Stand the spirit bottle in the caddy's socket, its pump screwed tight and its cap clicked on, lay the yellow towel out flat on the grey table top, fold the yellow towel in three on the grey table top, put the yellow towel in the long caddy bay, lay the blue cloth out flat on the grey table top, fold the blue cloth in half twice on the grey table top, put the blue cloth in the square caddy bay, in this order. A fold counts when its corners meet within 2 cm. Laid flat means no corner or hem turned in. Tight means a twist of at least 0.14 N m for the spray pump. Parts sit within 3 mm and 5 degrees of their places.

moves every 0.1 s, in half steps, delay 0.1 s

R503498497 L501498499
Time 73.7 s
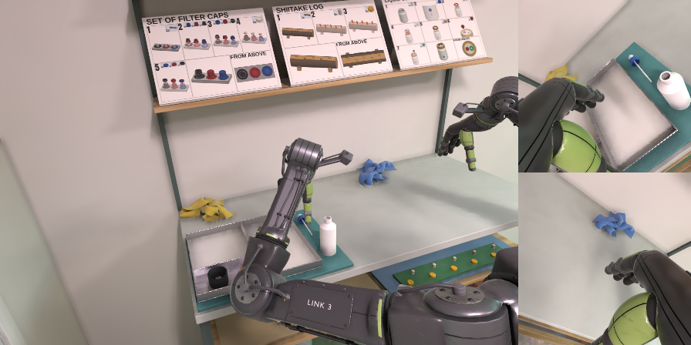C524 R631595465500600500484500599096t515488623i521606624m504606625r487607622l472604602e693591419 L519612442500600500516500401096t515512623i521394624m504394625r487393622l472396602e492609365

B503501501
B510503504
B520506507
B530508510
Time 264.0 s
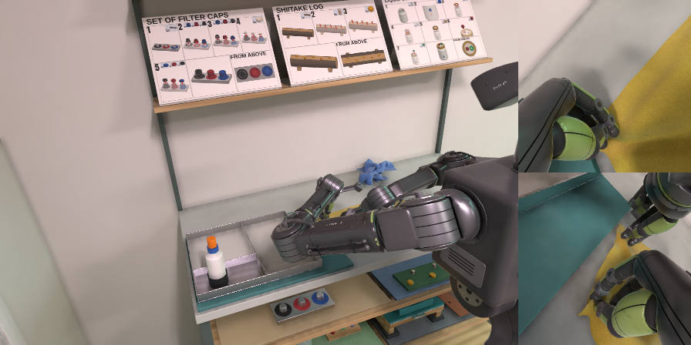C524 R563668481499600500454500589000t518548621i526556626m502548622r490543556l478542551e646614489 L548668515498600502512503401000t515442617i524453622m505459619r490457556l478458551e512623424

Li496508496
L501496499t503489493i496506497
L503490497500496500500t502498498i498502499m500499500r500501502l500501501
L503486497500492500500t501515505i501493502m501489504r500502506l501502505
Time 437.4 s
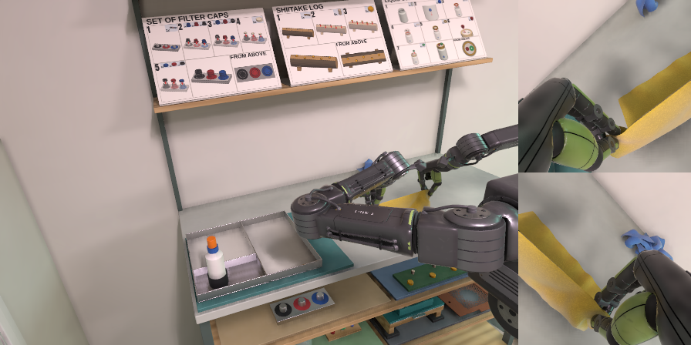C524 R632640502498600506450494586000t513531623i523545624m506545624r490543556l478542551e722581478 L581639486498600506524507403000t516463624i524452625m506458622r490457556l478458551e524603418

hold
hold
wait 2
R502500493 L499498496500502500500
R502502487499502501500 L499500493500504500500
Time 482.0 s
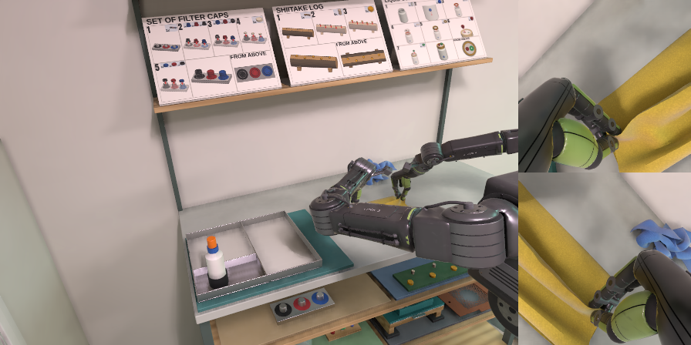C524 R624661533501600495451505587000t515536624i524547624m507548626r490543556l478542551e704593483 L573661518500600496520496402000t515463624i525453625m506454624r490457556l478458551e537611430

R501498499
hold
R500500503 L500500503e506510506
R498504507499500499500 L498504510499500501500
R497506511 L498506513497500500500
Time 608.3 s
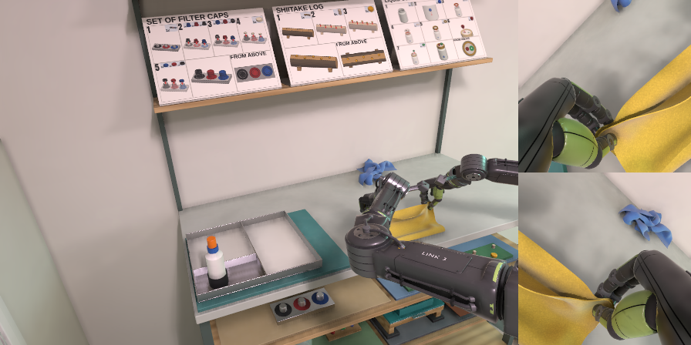C524 R635652499497600507464492593000t516543623i522556626m506553624r490543556l478542551e715611438 L584652483499600508513508401000t516459623i522443625m502448624r490457556l478458551e549607388

R497458511508500503500 L496456513508500500500
R496456513510500504500 L496456513510500502500
R494458514510500504500 L494460514510500502500
R496464513510500504500 L496464513510500502500
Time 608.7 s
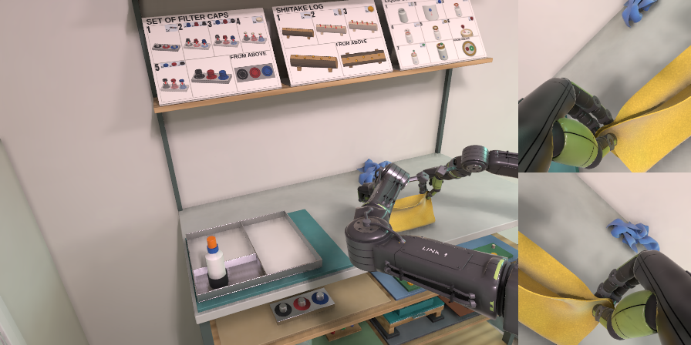C524 R634644503495599514464485592000t516543623i522556626m506553624r490543556l478542551e715608439 L583644486498599514513515402000t516459623i522443625m502448624r490457556l478458551e549603388

R498474507511500503500 L497474508511500500500
R503492494513500504500e516500499 L499492501516500502500
R507506482515500507500 L500508492517500503500
R512518472518500507500 L505520482517500503500
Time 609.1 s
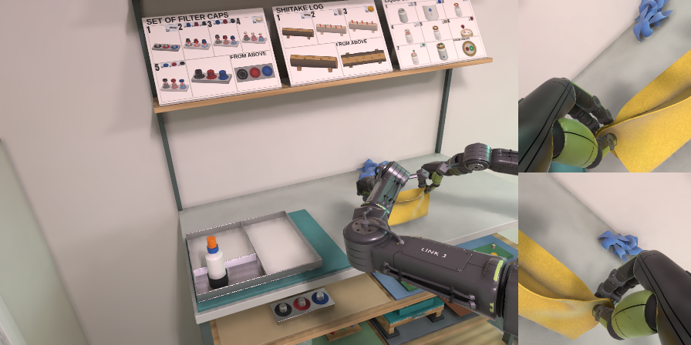C524 R634640504492597522465476590000t516543623i522556626m506553624r490543556l478542551e716606439 L582640489497597524512524404000t516459623i522443625m502448624r490457556l478458551e548603387

R512524466518500507500 L507522479520500503500
R512528466517500506500 L507526476518500502500e485528476
R512526469517500506500 L507524476518500502500
R510524470517500506500 L505524473518500502500
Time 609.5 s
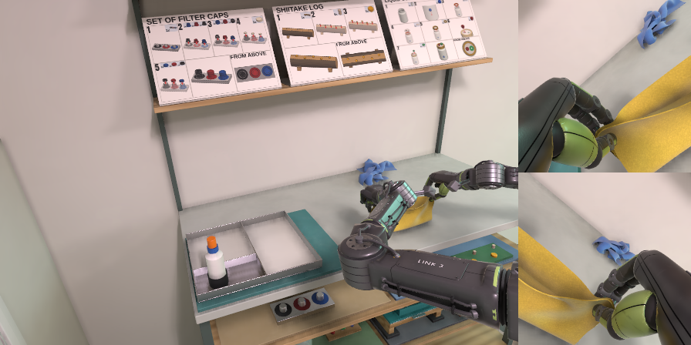C524 R636645498487593535466463586000t516543623i522556626m506553624r490543556l478542551e724613436 L584645485495593537512537408000t516459623i522443625m502447624r490457556l478458551e544609382

R510526470515500507500 L508526470518500502500
R510524470515500507500 L509524469518500502500
R512524472517500506500 L509524469517500503500
R512524472517500506500 L509524469517500503500
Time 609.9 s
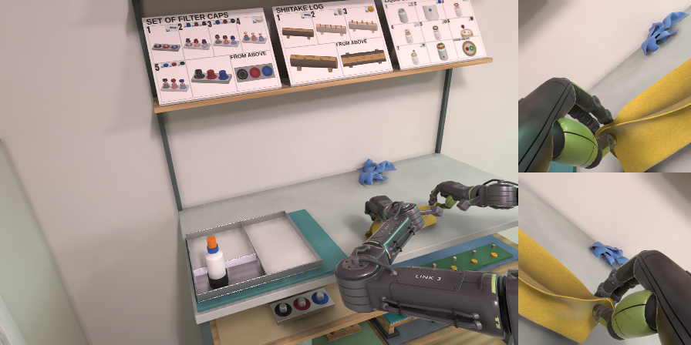C524 R638650492482587546468451581000t516543623i522556626m506553624r490543556l478542551e729620432 L585651479494587549511550414000t516458623i522443626m502447624r490457556l478458551e541617376

R510524470517500506500 L509524469518500502500e496534473
R510524470518500507500 L508524470520500503500
R510526470518500507500e516532479 L508524470520500503500
R510528470520500506500 L508526470521498502500
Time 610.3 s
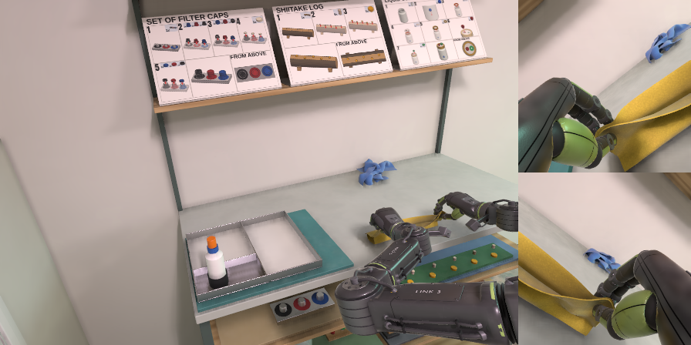C524 R640656487478579557471439574000t516543623i522556626m506553624r490543556l478542551e733628427 L587656473492579561510561422000t516458623i522443626m502447624r490457556l478458551e540625370

R510526470521500507500 L508526470521498502500
R510526470520500509500 L508524470521500505500
R510524470520500509500 L508522468521500505500
R510522473518500507500 L508522470521500502500
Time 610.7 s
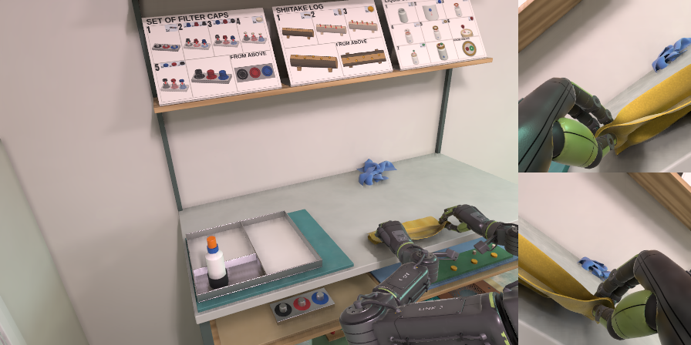C524 R641661481473569568475427564000t516543623i522556626m506553624r490543556l478542551e736635422 L589661468490569572509573432000t516458623i522443626m502447624r490457556l478458551e542634363

R509520478517500506500 L507520476518500502500e509524480
R507514482515500504500 L506516480516500502500
R506510483511500503500 L504510485513500502500
R504506490506500503500 L503506492
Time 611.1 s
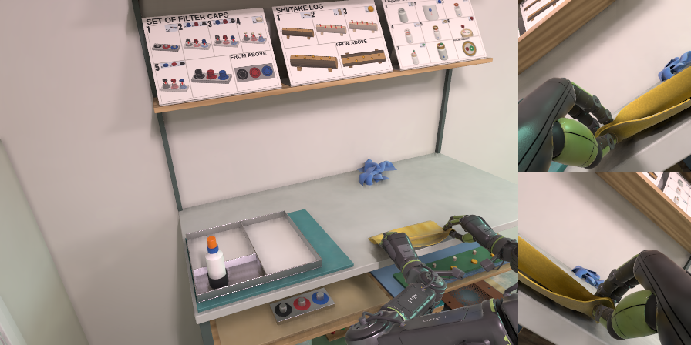C524 R643665476470559575478419554000t516543623i522556626m506553624r490543556l478542551e737640417 L590665463490559580508581442000t516458623i522443626m502447624r490457556l478458551e543640358

hold
R501498499
hold
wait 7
R502498493e499496504
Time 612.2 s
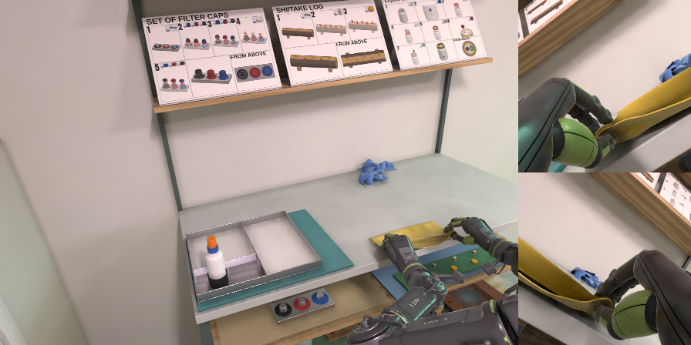C524 R643666476470557576479418553000t516543623i522556626m506553624r490543556l478542551e738642416 L591666463490557581508582443000t516458623i522443626m502447624r490457556l478458551e544641357

R502498487 L501498499
hold
R501498496
hold
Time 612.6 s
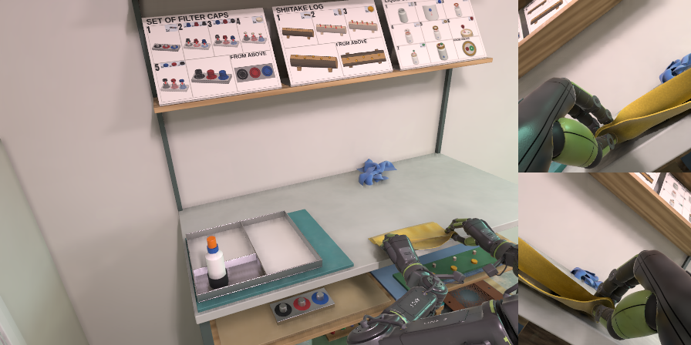C524 R643666474470557576479418553000t516543623i522556626m506553624r490543556l478542551e738641416 L591666463490557581508582443000t516458623i522443626m502447624r490457556l478458551e544641357

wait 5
R500494497504500501500t502524488i499484493m500489494r500500501 L501496499504500501500t503475487i498517493m503511493r500500501l500501501
R500492497507500502500t500510496i500493497m500497498r500498503l501498503 L501492499507500502500t501490496i500507497m503503498r500500503l500500503
R500492500506500503500t499487501i501509499m500513500r500499505l501499505 L501488499506500500500t499512501i501492500m503488501r500502507l501502507
R501490501506500503500t497490502i499505500m499507501r500498507l501498507 L501486499506500500500t498510502i501495500m501492501r500502508l501502507
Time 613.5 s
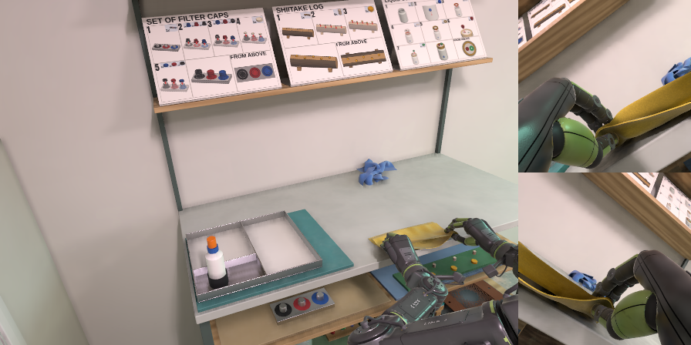C524 R643665474469555578480416551000t517543623i524557626m506554624r490542558l479541553e738642416 L591665463489555583507584446000t517459623i523442625m506445624r490457558l478458553e544642357

R501494499t497478502i500515500m500517501 L501490496t498520502i501486500m501483501
R502498493t499490501i500506500m500506501r500499504l500499503 L503496492t499509501i501495500m500493500r500501503l500501503
R502500490t500492500i500507500m500507500 L504498487t500507500i500494500m500494500
R504500487r500500502l500500501 L506498483m500498500
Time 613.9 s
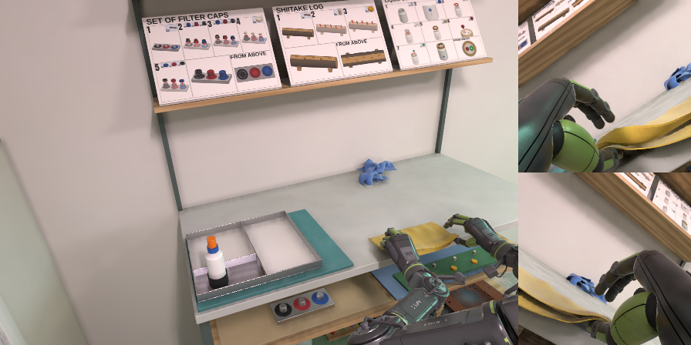C524 R643664474469553579481415549029t515525625i524568625m506569625r490540565l479539559e738642416 L591663462489553584507585447029t515475625i524432625m506431625r490460565l479461559e544642356

R506502486 L507498479t500502500
R504502485 L507500479
R503502486 L503500480
R504502487 L502500482
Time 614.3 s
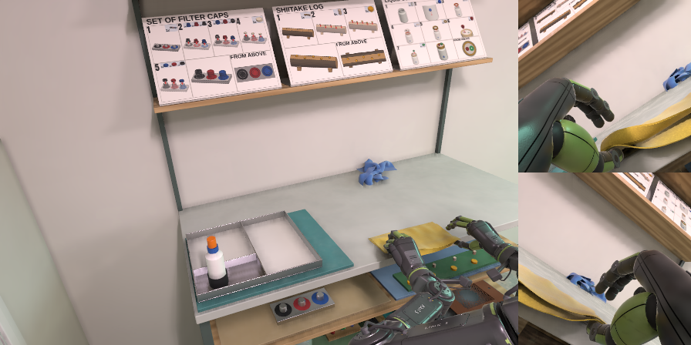C524 R644665471469553579481415549033t515523624i524571625m506571625r490540566l479539560e739642415 L592664458489553584507585447033t515477625i524429625m506429625r490460566l479461560e544642354

R504502487 L502500482
R504502487 L503500483
R504502487 L503500483e496496496
R504502487 L503502483
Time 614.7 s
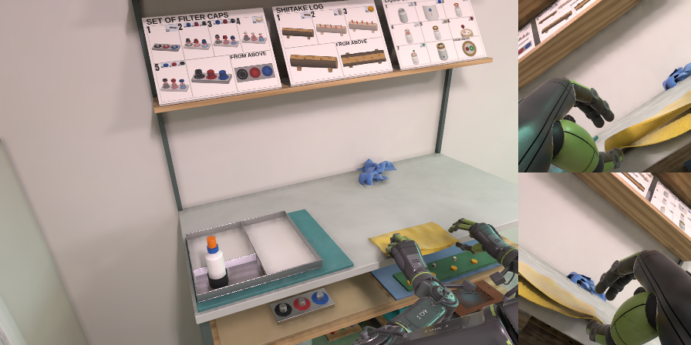C524 R645666469469553579480415549033t515523624i524571625m506571625r490540566l479539560e740643413 L593664455489553584507585447033t515477625i524429625m506429625r490460566l479461560e543643352

R504502490 L504502485
R503502492 L504502485
R503502492 L502500487
R502500493 L500500489
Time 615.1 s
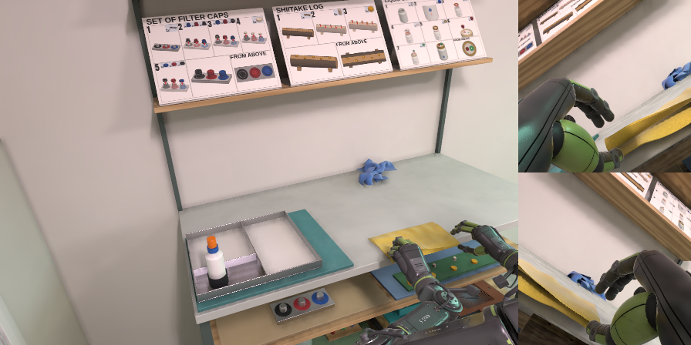C524 R646667467469553579480415549033t515523624i524571625m506571625r490540566l479539560e740644412 L593665452489553584507585447033t515477625i524429625m506429625r490460566l479461560e542642351

L500500494
hold
hold
hold
hold
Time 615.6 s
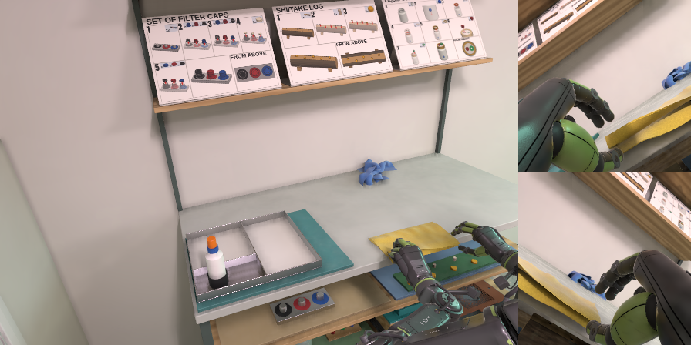C524 R646667467469553579480415549033t515523624i524571625m506571625r490540566l479539560e740644412 L593665451489553584507585447033t515477625i524429625m506429625r490460566l479461560e542642350

hold
R499502499 L501496501496500499500
R497506500501500501500 L503494503490500498500t500501500i500499500m500499500
R494506500504500501500 L503494506486500500500
R494506500 L503494509482500498500
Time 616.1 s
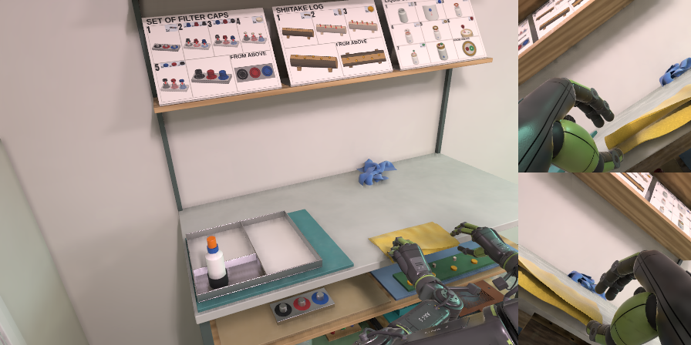C524 R645668467469552579481415549033t515523624i524571625m506571625r490540566l479539560e740644412 L593665451490557581508582443034t515477625i524429625m506428625r490460566l479461560e542642350

R494504503504500501500 L501494513480500497500t500501500
R497502506504500501500 L501496513477500497500
R497500506504500501500e491498508 L500496511477500497500
R497498508504500501500 L498496510477500497500
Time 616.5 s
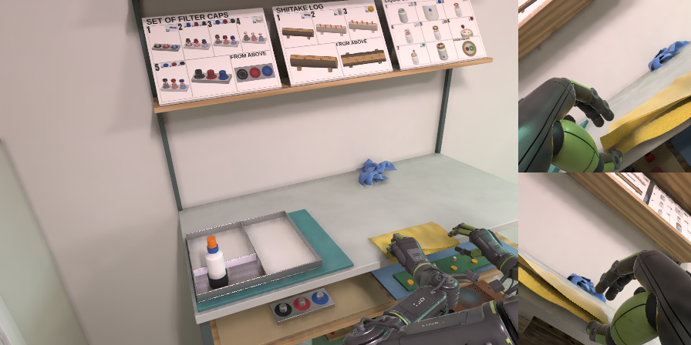C524 R644669468468550581482413546033t515523624i524571625m506571625r490540566l479539560e738646412 L594665454491570571509572431035t515478624i524428625m506428625r490460566l479461560e541639354

R497496508504500501500 L497496511475500497500e491472525
R498496507m500499500 L497496511475500497500
R500494506501500501500 L497498511477500497500
R499494504 L498500513480500497500
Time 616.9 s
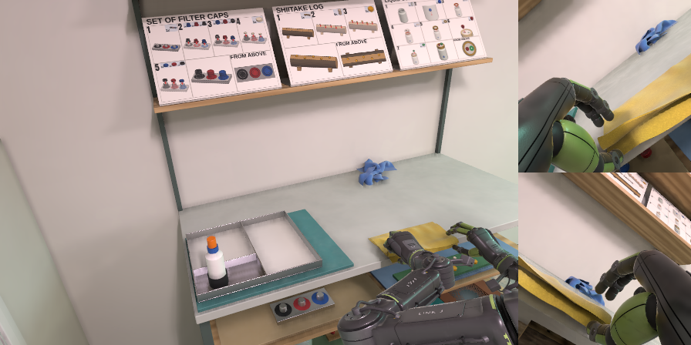C524 R643669470468548582482412544033t515523624i524571625m506571625r490540566l479539560e737645413 L593665456493581557511558419035t515478624i524428625m506428625r490460566l479461560e540634359

R497492503t500501500i500499500 L498498513480500497500
R500490503 L498498513479500498500
R500488503 L498500510479500498500t500499500m500501500
R500488503 L497500508482500498500
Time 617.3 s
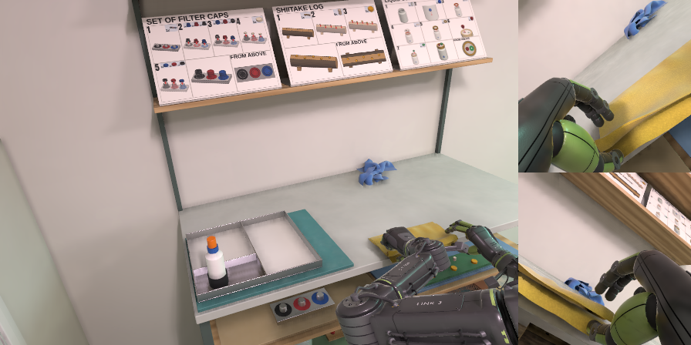C524 R643667471468547582483412544031t515524624i524570625m506570625r490540566l479539560e736645414 L593666459494589544512545411035t515478624i524428625m506428625r490460566l479461560e540630364

R499488501 L498498507487500498500
R499488501t500501500i500499500m500499500 L499498504493500498500t500498500i500502500m500501500
R499490504t500504500i500498500r500500499 L499500501494500500500t500495499m500502499l500500499e498488510
R498490507499500499500t501510498i500495499m500496499r500500498l500500498 L499500499t501484496i499508498m500507497r500499498l500499498
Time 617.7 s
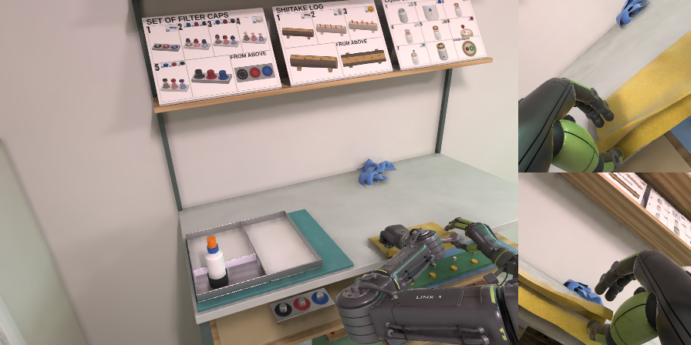C524 R643665472468547582483412544030t515524624i524569625m506570625r490540566l479539560e737644414 L592666460496593536513536408033t515477624i524429625m506429625r490460566l479461560e540627367

R498492507496500499500t500504499i500498499m500498499r500500499l500500499 L500502497497500500500t500495499i500503499m500503499r500499500l500500499
R498494507493500498500t500501500i500497500m500497500r500500501l500500501 L500504494t500501501i500502500m500501501r500500501l500500501
R499498504490500496500t499500501i500497501m500492501l500500501 L500504492t499503502i501506501m500506502
R500502500490500496500i500495501m500492501 L500502489i500508501m500508501
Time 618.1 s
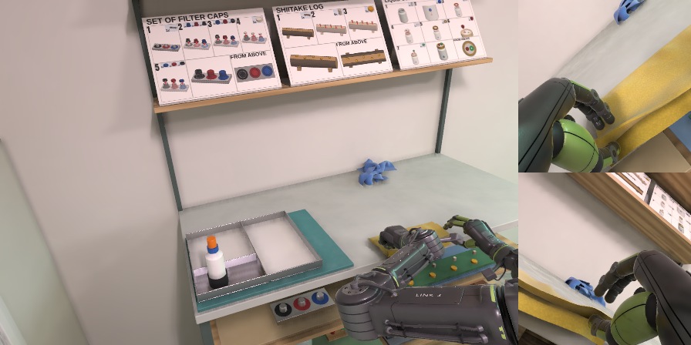C524 R642664474468551580482414548021t515529624i524566625m506566625r490540566l479539559e737643415 L592667460495594534512535407022t515470624i523434625m506433625r490460566l478461559e540626368

R501506499492500497500t500503500i500495500m500495500 L500500492t500497500i500504500m500505500
R501504499494500497500t500504500i500495500m500498500 Lt500496500i500503500m500503500
Rt500504500 Lt500496500
Rt500501500m500499500 Lt500498500i500501500
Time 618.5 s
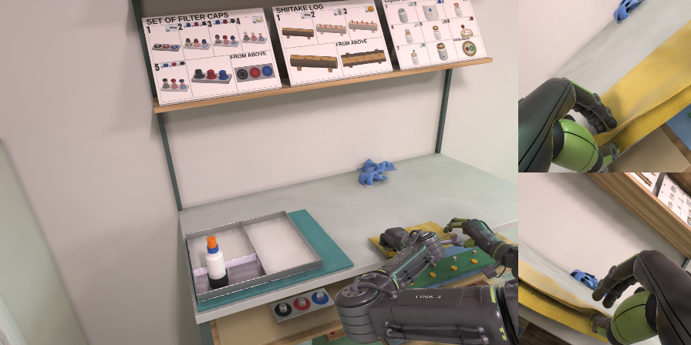C524 R642666474470556577479417552012t515533624i524560626m506559625r490540566l479539560e737642416 L592668458495594534512535407013t515468624i524440625m506440625r490460566l478461560e540627367

Rt501508498i499495498m500494498r500500498l500500499 Lt501488496i499507497m499507497r500500498l501500498
Rt500503499i500497499m500498499r500500499l501500500 Lt503477491i498512495m499512494r500500497
Rt500501500i500497500m500497500r500500501 Lt504470486i497516494m499515493r500500497l501500497
Rt499500501i501498501m500497501r500500501l500500501 Lm499512494r500500497
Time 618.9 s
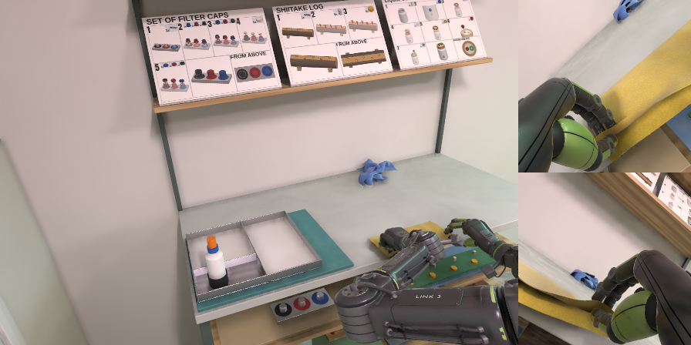C524 R642666474470556577479417552003t516538623i523555625m506556624r490540565l479539559e737642416 L592668458495594534512535407000t516460622i523445624m506445623r490460564l479461558e540627367

Ri500497501 Lm499512494r500500497l501500497
Rt500503501i500495500m500496500 Lt504473486i497515494m500513493r500500497
Rt500504500i500494499m500495500 Lt503473486r500500497l500500498
Rt500505500i500494499m500495500 Li496516493m499511494r500500497l500500498
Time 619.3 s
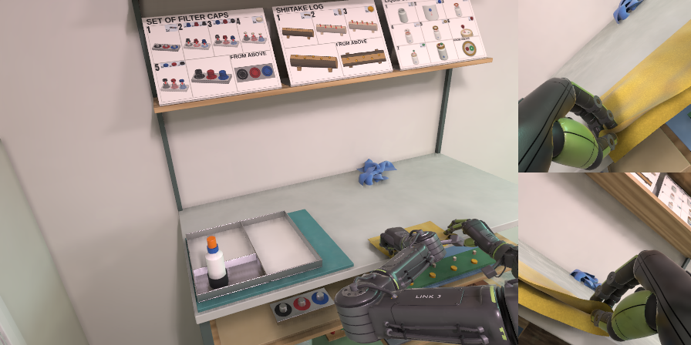C524 R642666474470556577479417552000t515537625i524552626m506553626r490540566l479539560e737642416 L592668458495594534512535407000t518459622i524445625m508449622r490460560l480461555e540627367

Rt500506500m500494499 Lt501472486i496517493m497511495l500500498
Rt501517494i497493497m499492495r500500499l500500498 Li497518492m497511495r500499498l500499498
Rt503530487i495486494m498486491r500500497 Lt502471485
Rt504539480i494482491m498481488l501500497 Lt500470484m497511494l500499499
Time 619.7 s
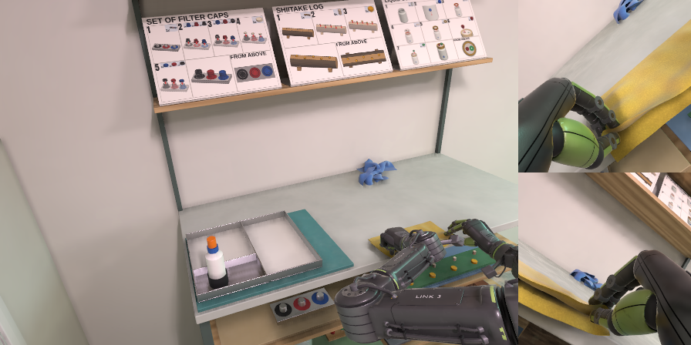C524 R642666474470556577479417552000t515538626i524550625m506551626r490540565l479539559e737642416 L592668458495594534512535407000t520459623i528447625m508451622r490460558l479460552e540627367

Rt504538481i493483492r500500497 Li491515493m497511494r499499499l500499499
Rr500500497l501501497 Li491515494
Ri494483492 Li494517493r500499499l500499499
Rr500500497l500500498 Lt502471485i499520491r500498499
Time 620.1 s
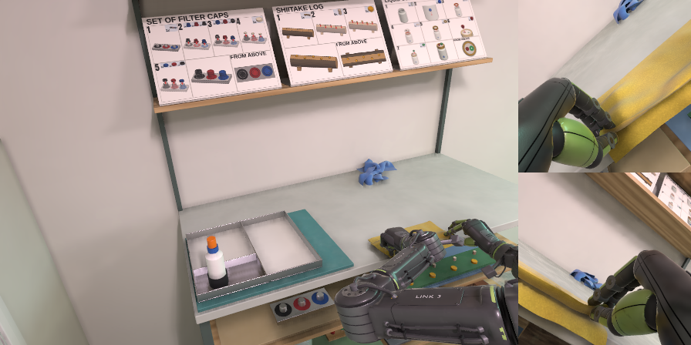C524 R642666474470556577479417552000t516539625i526549625m506549626r490540562l479540556e737642416 L592668458496594535512535407000t518458622i520445626m505454621r490459557l478459551e540627367

Rl500500498
Rr500501497l500500498
Ri494482491r500501497l500501498 Lm499509495
Rl500501498
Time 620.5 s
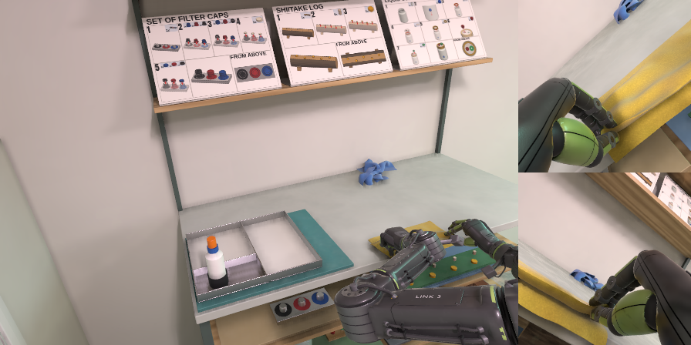C524 R642666474470556577479417552000t516539625i524550626m506549625r490541558l479540553e737642416 L592668458495594534512535407000t519457623i523445626m505454621r490457556l478458551e540627367

R500494500497500500500r500501498 L501494499
R500486503492500497500l500501499 L499482501
R500474508486500494500r500501499 L497468506
R498466513482500493500r500501499 L496458510
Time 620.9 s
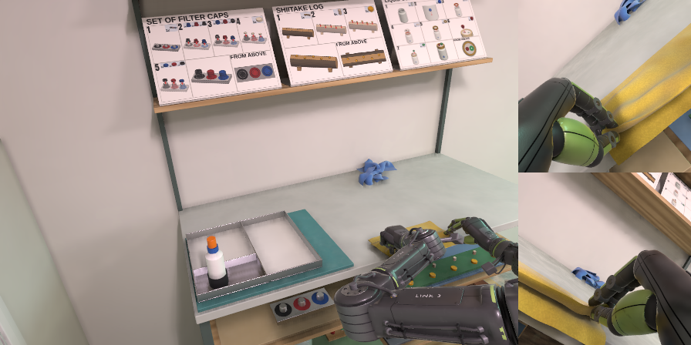C524 R642664474471560575478420556000t516539625i525549625m506549625r490542556l478542551e737642416 L591666459495594534512535407000t520458623i523445626m507453622r490457556l478458551e539626367

R497460517476500490500 L494452514
R494454523472500488500e494452537 L494448520
R491452528470500490500 L494448525
R491450534470500490500 L492452532
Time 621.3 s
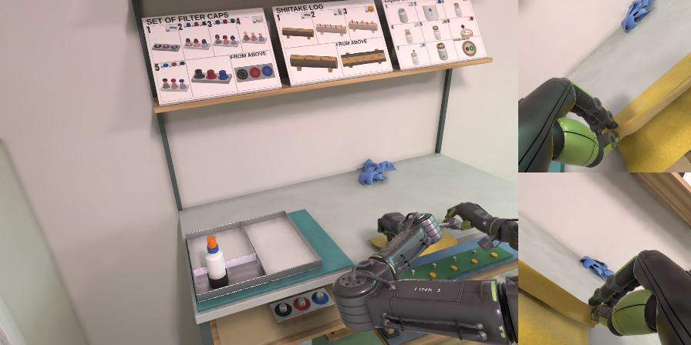C524 R641656479476574562473433569000t516540625i525550626m506549625r490543556l478542551e737634422 L590656463496594534512535407000t520458623i523445626m507453622r490457556l478458551e539622370

R489452538469500488500 L489458538
R487456541472500488500 L487462541500500500500e507472524
R484460544476500490500 L485464542
R484464549479500493500 L484466546500500500500
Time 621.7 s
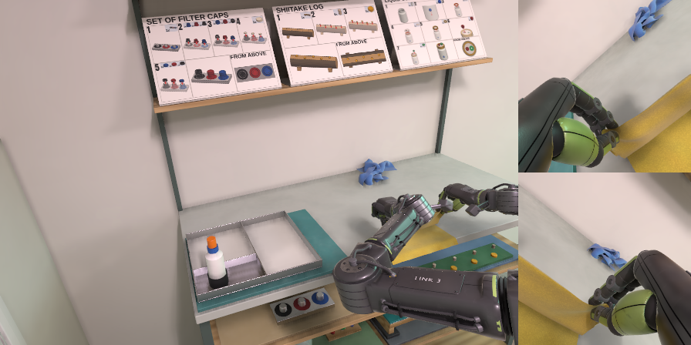C524 R639648487483588545468452581000t516540625i525550626m506549625r490543556l478542551e732623430 L588647472496594534512534407000t520458623i523445626m507453622r490457556l478458551e540616375

R484470552483500494500e461458526 L484472549
R485476554486500494500 L484478549
R484488552487500496500 L484488549
R484500549 L482500548
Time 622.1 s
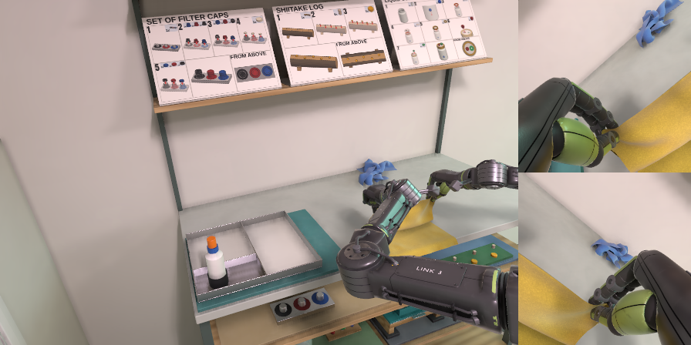C524 R635642499487593534466464587000t516540625i525550626m506549625r490543556l478542551e724614436 L584642483496594534512534407000t520458623i523445626m507453622r490457556l478458551e543613380

R485514548 L485514548
R489526547 L487524546
R489534544 L488532542e526504524
R489536541 L488536539
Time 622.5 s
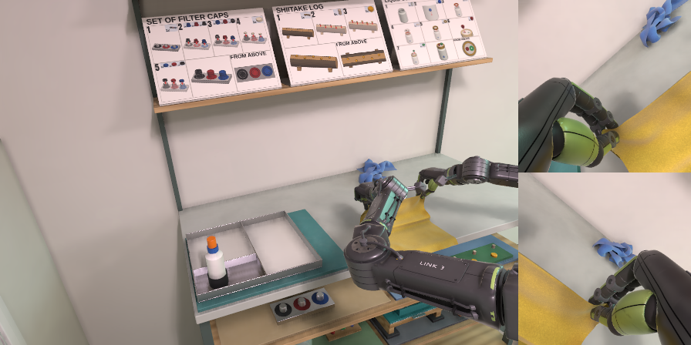C524 R632647509488594531466466588000t516540625i525550626m506549625r490543556l478542551e716614437 L581647493496594533512534407000t520458623i523445626m507453622r490457556l478458551e548613386

R488538539 L488536539
R489538538 L488540539
R490538535 L488538537
R490536532 L491536531
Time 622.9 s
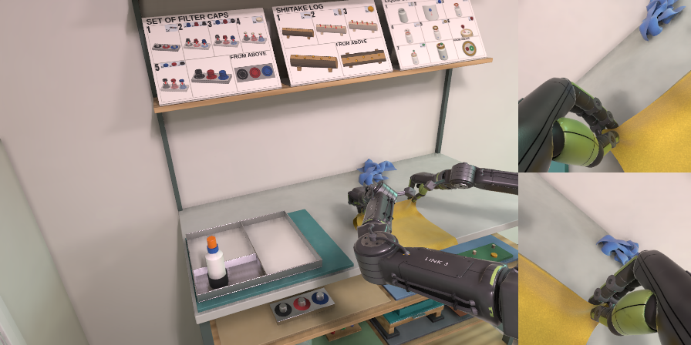C524 R629655518487594532466466588000t516540625i525550626m506549625r490543556l478542551e708616437 L578655503496594534512534407000t520458623i523445626m507453622r490457556l478458551e555615391

R493532524 L494530525
R496524515 L494522517
R498514510 L496514510
hold
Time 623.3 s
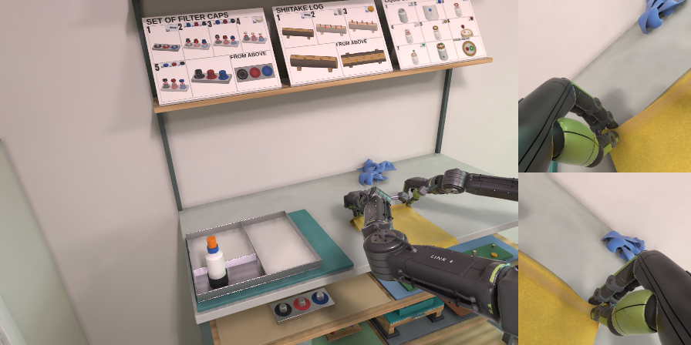C524 R627662524487594532466466588000t516540625i525550626m506549625r490543556l478542551e700618436 L576662508496594534512534407000t520458623i523445626m507453622r490457556l478458551e562617394

hold
hold
hold
R499500504499500499500 L499498501
R496500510 L497500506497500500500
